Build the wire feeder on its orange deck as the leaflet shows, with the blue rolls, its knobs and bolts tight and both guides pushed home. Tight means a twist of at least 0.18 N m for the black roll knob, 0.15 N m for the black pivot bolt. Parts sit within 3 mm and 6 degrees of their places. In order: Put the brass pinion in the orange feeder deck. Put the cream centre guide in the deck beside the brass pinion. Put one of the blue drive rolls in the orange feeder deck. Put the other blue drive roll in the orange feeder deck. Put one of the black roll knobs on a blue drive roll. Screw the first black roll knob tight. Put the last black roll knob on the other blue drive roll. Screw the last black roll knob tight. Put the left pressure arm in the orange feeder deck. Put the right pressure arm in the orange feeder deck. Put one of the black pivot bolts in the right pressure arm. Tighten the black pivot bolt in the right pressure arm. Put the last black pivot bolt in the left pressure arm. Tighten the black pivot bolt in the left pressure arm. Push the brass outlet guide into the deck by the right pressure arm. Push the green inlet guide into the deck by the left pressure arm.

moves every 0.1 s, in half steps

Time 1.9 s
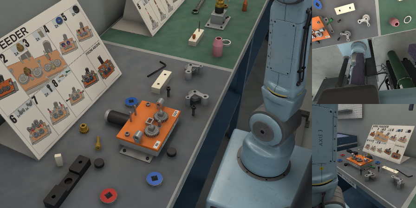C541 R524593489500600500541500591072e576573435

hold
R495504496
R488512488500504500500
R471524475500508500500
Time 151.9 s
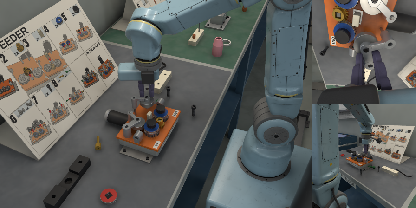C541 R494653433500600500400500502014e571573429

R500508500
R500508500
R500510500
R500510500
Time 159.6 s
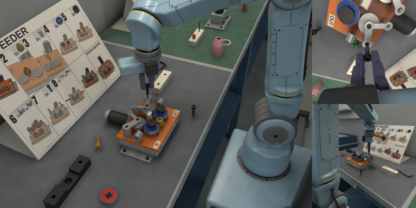C541 R494649438500600500403500474012e571573429

R500506500
R498510499
R500510500
R500510500
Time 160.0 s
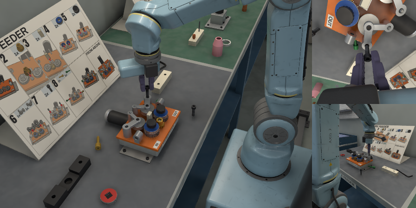C541 R494651438500600500403500474012e571573430

R500510500
R500512500
R500512500
R500512500
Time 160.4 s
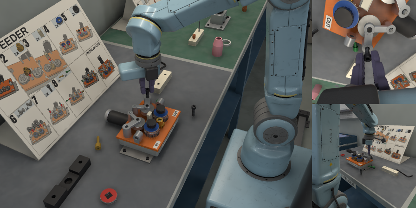C541 R494654438500600500403500474012e570573430

R500512500
R500510500
R500510500
R500510500
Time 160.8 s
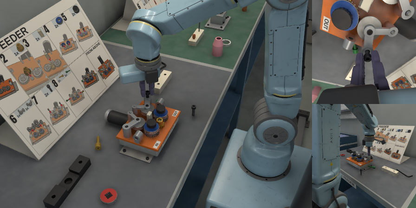C541 R494656438500600500403500474012e569573430

R500512500
R500510500
hold
hold
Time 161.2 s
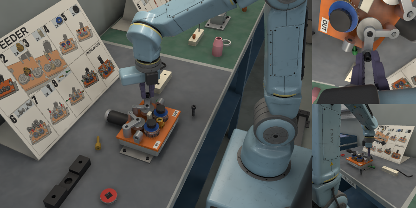C541 R494657438500600500403500474012e569573430

R501506498498528499500
R501506498498558499500
R500506496500578500500
R500506496501588498500
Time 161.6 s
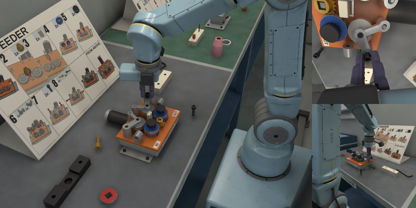C541 R494657437499600500402499518012e569573430

R500506496501594498500
R497506497501596498500
R497506497498598499500
R497504497498598499500
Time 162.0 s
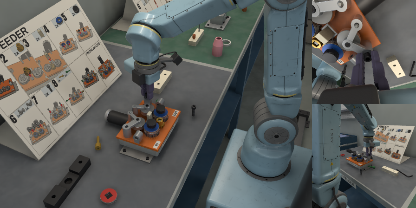C541 R493657437499600499438500578012e568573430

R496504498501600498500
R496504498501600498500
R496504498499600497500
R496504500498602499500
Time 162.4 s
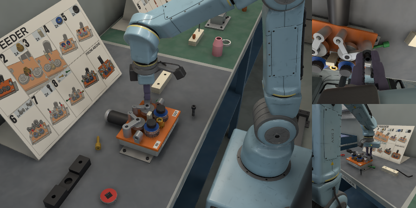C541 R492657436500600500508500600012e567574430

R497504501500602500500
R497506503501600498500
R497506503499600497500
R497504503498602499500
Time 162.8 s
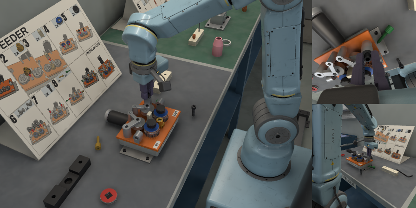C541 R491657437500600500573500568012e566574430

R498506504498602499500
R498506506498602499500
R500506506500602500500
R500506504500602500500
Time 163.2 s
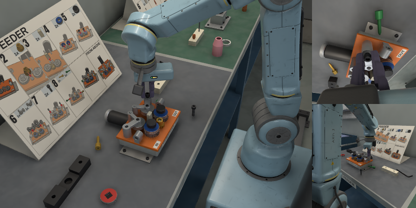C541 R491657438500600500600500509012e566574430

R502506505498602499500
R502504505498602499500
R503504503501600498500
R503504503501600498500
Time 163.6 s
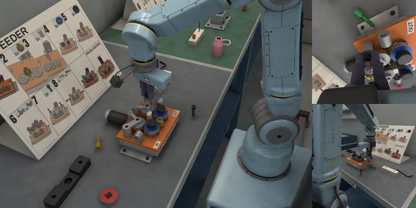C541 R492657439500600500573500432012e566574429

R505504504500602500500
R506504502500600500500
R506504502500598500500
R504504500500594500500
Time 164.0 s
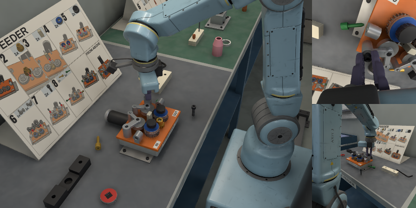C541 R493657439500600500509500400012e566574429

R504504500500578500500
R502504501500550500500
R500504500500526500500
hold
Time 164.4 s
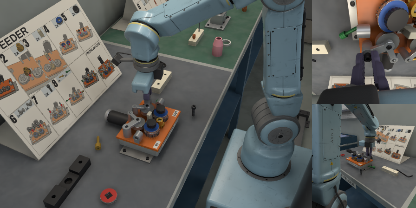C541 R493658439500600500476500403012e567574429

hold
R500500500
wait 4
R500500500500500500514
R500500500500500500506
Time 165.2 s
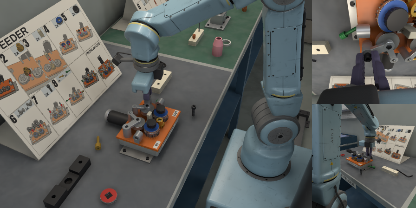C541 R493658439500600500476500403016e567574429

hold
hold
R497500501500488500500
R497500503500462500500
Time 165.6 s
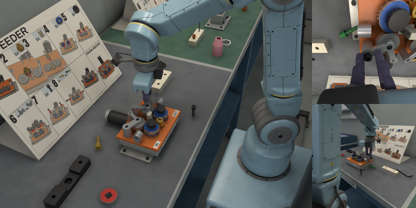C541 R493657440500600500484500401018e567574429

R496500505500436500500
R495500502500414500500
R492500499500402500500
R493500497500400500500
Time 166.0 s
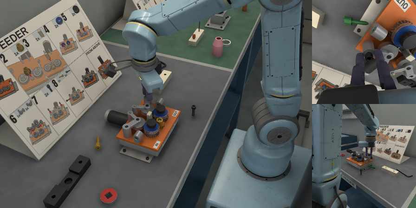C541 R492657440500600500547500412018e566574429

R494500498500398500500
R496500494500398500500
R497500492500400500500
R497500492500400500500
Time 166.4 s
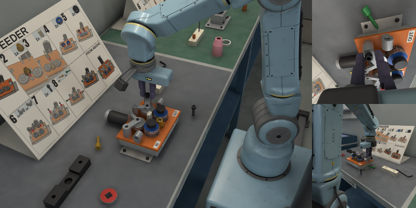C541 R491657439500600500595500469018e565574430

R499500493500400500500
R500500494500400500500
R502500494500400500500
R502500494500398500500
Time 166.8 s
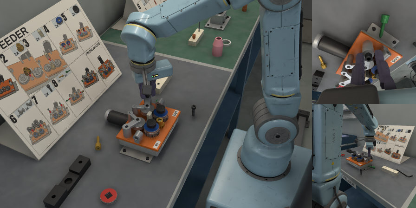C541 R491657437500600500591500542018e565574430

R503500493500400500500
R505502493500398500500
R506502496500398500500
R508500497500400500500
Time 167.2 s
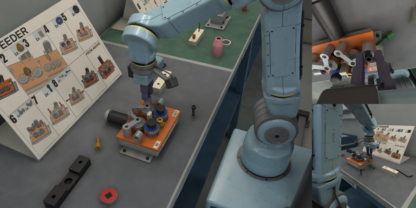C541 R492658436500600500536500593018e566574430

R508498497500400500500
R507500499500404500500
R506500502499404502500
R507500503499404502500
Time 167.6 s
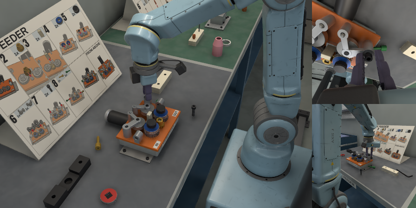C541 R493657436500600499464501593018e567574430

R507500503500402500500
R505500504500404500500
R504500506500406500500
R504500506499404502500
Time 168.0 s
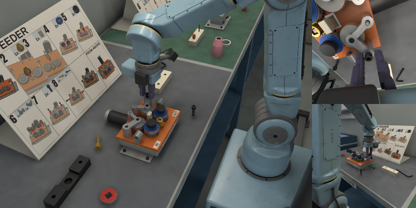C541 R494657437500600500411501546018e568573430

R504500506499404502500
R501500507500404500500
R500500506500404500500
R498500506500406500500
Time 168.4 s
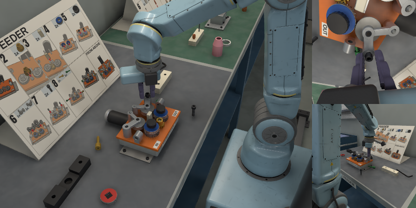C541 R495657438500600500403500475018e569573430

R500500506499406502500
R496500505500422500500
R495500502500446500500
R496500500500472500482
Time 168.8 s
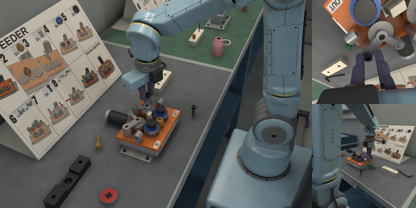C541 R494658439500600500427500432018e568574431

R498500499
hold
hold
hold
hold
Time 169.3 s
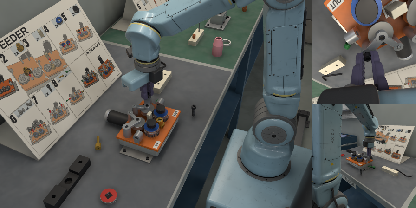C541 R494657439500600500428500430012e568574431

R502500501500516500500
R503500499500542500500
R502500496500566500500
R502500496500584500500
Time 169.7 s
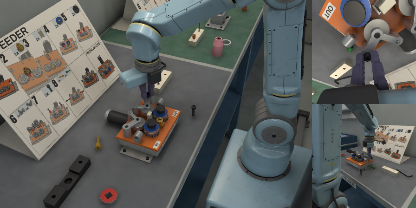C541 R494657439500600500412500453012e568574430

R502500496500594500500
R500500496500596500500
R500500496500594500500
R498500495500596500500
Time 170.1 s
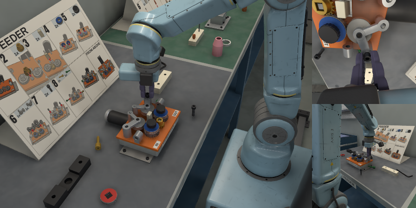C541 R494657438500600500402500522012e568573430

R497500497500596500500
R497500497500596500500
R496500498501596498500
R494500498501598498500
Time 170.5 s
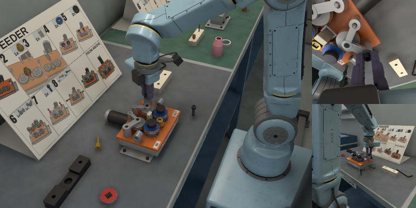C541 R494657437500600500441500581012e568574430

R494500500500598500500
R494500500500600500500
R495502502500600500500
R495502502500600500500
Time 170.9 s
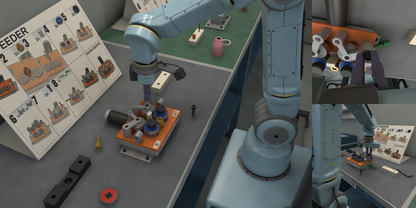C541 R493658436500600500511500599012e567574430

R494502504500602500500
R494500504500600500500
R496500505500600500500
R496500505500600500500
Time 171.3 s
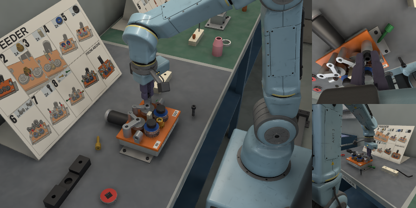C541 R492658437500600500576500564012e566574430

R498502506500600500500
R500502506500600500500
R500502506498600499500
R501500507498600499500
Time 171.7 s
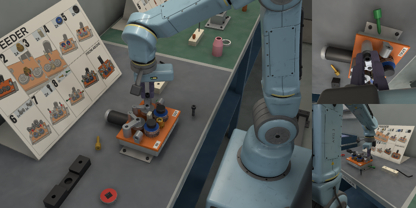C541 R491658438500600500600500494012e566574430

R502500505500600500500
R502500505501600498500
R504500506501600498500
R505500504500600500500
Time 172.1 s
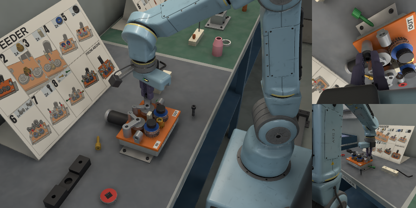C541 R492658439500600500569500427012e566574430

R506500502500600500500
R506500502500596500500
R506500502500594500500
R504500502500574500500
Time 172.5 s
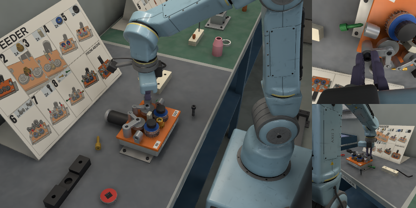C541 R493658439500600500503500400012e566574430

R504500502500546500500
R502500501500522500500
R502500501500508500500
hold
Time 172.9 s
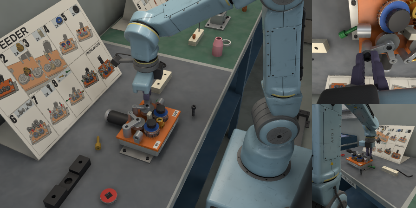C541 R493658439500600500480500402012e567574429

hold
R502500501500498500514
R502500501500498500506
hold
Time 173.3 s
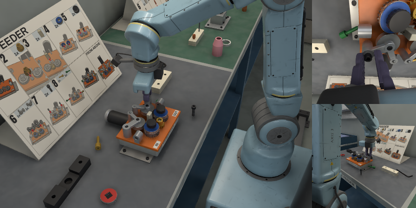C541 R493658439500600500481500402017e567574429

hold
R498500499500490500500
R497500503500464500500
R496500505500438500500
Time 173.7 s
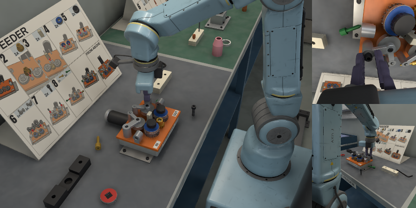C541 R493658440500600500499500400018e567574430

R495500502500418500500
R494500500500406500500
R493502497500402500500
R493502495500398500500
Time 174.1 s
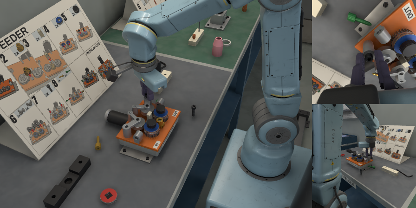C541 R491658440500600500564500423018e566574430

R496500494500398500500
R496500494500398500500
R496500494500400500500
R499500493500400500500
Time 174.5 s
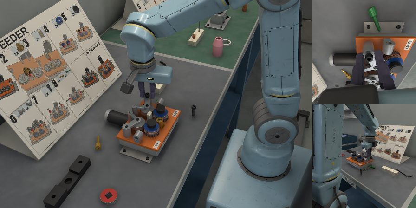C541 R491658438500600500599500489018e565574430

R501500492500398500500
R503500493500396500500
R503500493500398500500
R503500493500398500500
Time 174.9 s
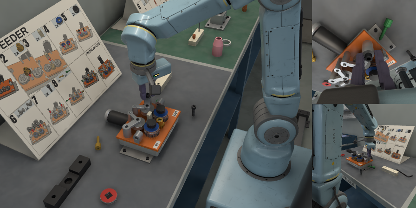C541 R491658437500600500579500561018e565574430

R504500495500398500500
R506500496500400500500
R507500499499402502500
R507500499499400502500
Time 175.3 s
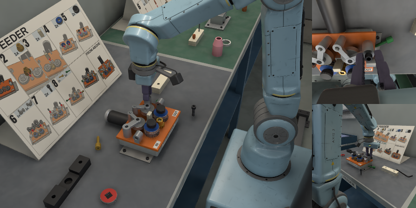C541 R492658436500600499515501599018e567574430

R506500500500404500500
R506500500500404500500
R508500501500402500500
R507500503500402500500
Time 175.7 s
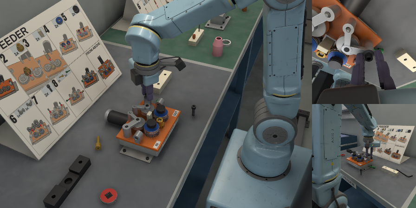C541 R494658436500600500445501583018e568574430

R505500504500404500500
R504500506499404502500
R504500506499402502500
R503500508500402500500
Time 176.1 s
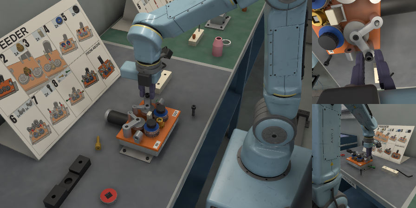C541 R495658437500600500403500525018e569573430

R501500507500402500500
R500500506499402502500
R497500507499402502500
R498500506500414500500
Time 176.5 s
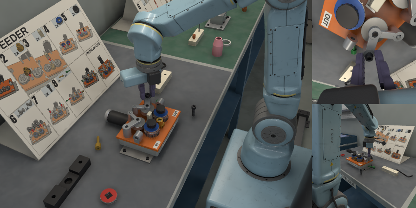C541 R495658439500600500411500455018e569573430

R495500502500438500500
R496500500500466500482
R498500499500486500500
hold
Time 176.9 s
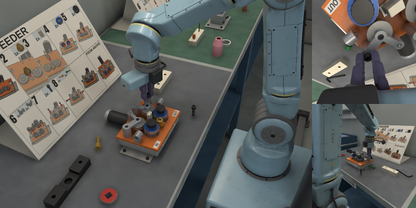C541 R494658439500600500424500435012e568574431

hold
R502500501500512500500
R503500499500540500500
R502500496500566500500
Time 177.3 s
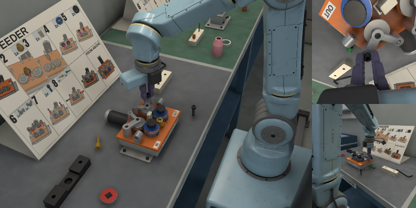C541 R494658439500600500413500451012e568574431

R502500496500586500500
R502500496500596500500
R500500496500598500500
R500500496500596500500
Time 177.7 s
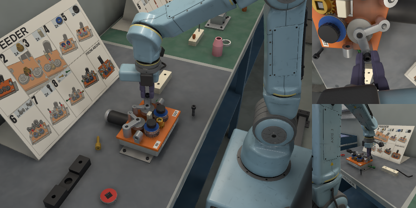C541 R494658438500600500402500520012e568573430

R498500495500596500500
R497500497500598500500
R497500497501598498500
R494502498500598500500
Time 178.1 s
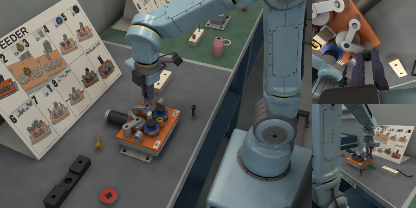C541 R494658437500600500441500580012e568574430

R494502498500596500500
R494502500498598499500
R494502500500598500500
R493502501500596500500
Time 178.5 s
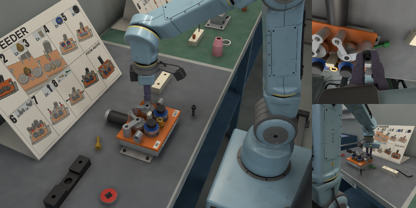C541 R493658436500600500510500600012e567574430

R495502502500596500500
R494502504500598500500
R496502505498600499500
R496502505500600500500
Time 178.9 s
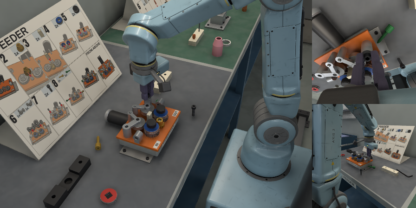C541 R492658437500600500575500567012e566574430

R497502507500602500500
R497502507500600500500
R499502508500602500500
R500502506500602500500
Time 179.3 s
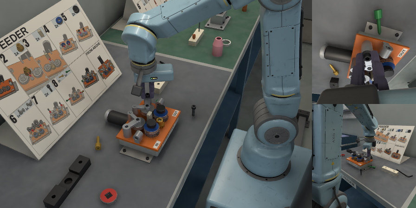C541 R491658438500600500600500496012e566574430

R501502507498602499500
R501502507498600499500
R504502506500602500500
R504502506500600500500
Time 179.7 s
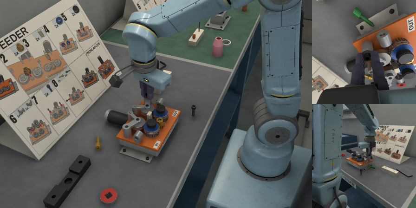C541 R492658439500600500570500428012e566574430

R505502504500600500500
R505502504500598500500
R506502502500598500500
R506502502500586500500
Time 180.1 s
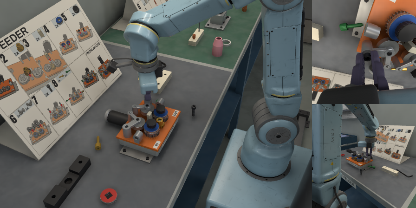C541 R493658439500600500505500400012e567574430

R504502502500560500500
R502502501500534500500
R502502501500514500500
R502502501500504500500
